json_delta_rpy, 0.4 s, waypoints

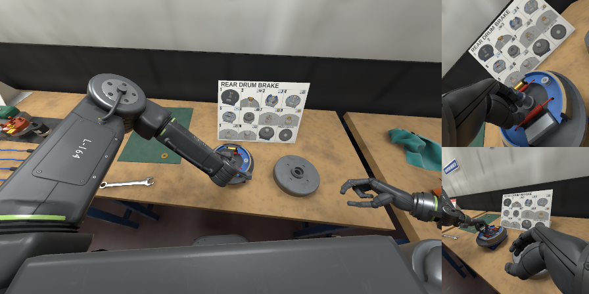R 233 -372 221, -5 76 -64, 100 7 0, 19, tips 12 23 104, 20 55 105, 6 55 105, -8 33 56, -18 33 50. L 427 -50 101, 13 -1 -99, -98 15 -13, 9, tips 13 -29 104, 20 -50 105, 5 -50 106, -9 -34 55, -19 -34 48. Base. Head -3 54. Camera 124 -6 643, 58 -3 -81, -5 -100 0

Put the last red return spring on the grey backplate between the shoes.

{"right": {"position": {"x": -0.1, "y": 0.3, "z": 0.1}, "rotation": {"roll": 0.0, "pitch": -0.1, "yaw": 0.0}, "thumb": {"thumb_x": 0.1, "thumb_y": -0.7, "thumb_z": 0.0}, "index": {"index_x": -0.3, "index_y": -0.2, "index_z": -0.1}, "ring": {"ring_x": 0.0, "ring_y": 0.4, "ring_z": -0.3}, "little": {"little_x": 0.4, "little_y": -0.4, "little_z": -0.3}}, "left": {"position": {"x": -1.1, "y": -1.0, "z": -5.5}, "grip": 0.01, "thumb": {"thumb_x": 0.0, "thumb_y": -4.0, "thumb_z": 0.0}, "index": {"index_x": 0.0, "index_y": 4.7, "index_z": 0.0}, "middle": {"middle_x": 0.0, "middle_y": 6.0, "middle_z": 0.1}, "ring": {"ring_x": 0.0, "ring_y": 0.3, "ring_z": 0.1}, "little": {"little_x": 1.0, "little_y": 1.0, "little_z": 1.3}}, "base": {"forward": 0.4, "left": 0.1, "turn_left": 0.0}}
